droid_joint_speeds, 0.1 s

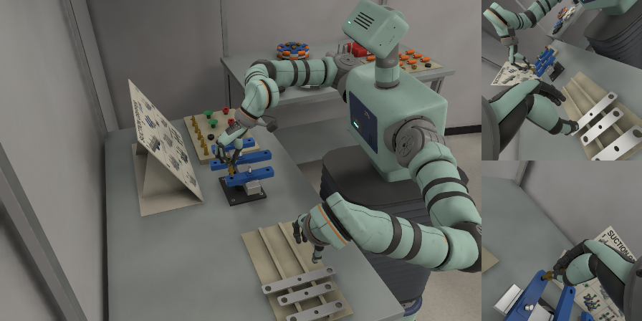R joints 108 21 -62 80 96 -111 108, 553 103 161, -1 0 -100, 99 12 -1, 1, tips 13 32 104, 17 43 104, 3 50 106. L joints 35 85 3 89 164 -124 -20, 439 421 144, 0 0 -100, -13 99 0, 44, tips 13 -11 105, 17 -67 106, 3 -68 105. Torso joints 181. Base. Camera 656 911 750, -13 -80 -58, -98 18 -3

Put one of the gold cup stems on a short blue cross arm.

[0.00, 0.00, 0.00, 0.00, 0.00, 0.00, 0.00, 1.00, 0.000, 0.000, 0.000, 0.000, 0.000, 0.000, 0.000, 0.000, 0.000, 0.00, 0.00, 0.00, 0.00, 0.00, 0.00, 0.00, 0.45, 0.000, 0.000, 0.000, 0.000, 0.000, 0.000, 0.000, 0.000, 0.000, 0.000, 0.000, 0.000, 0.00]
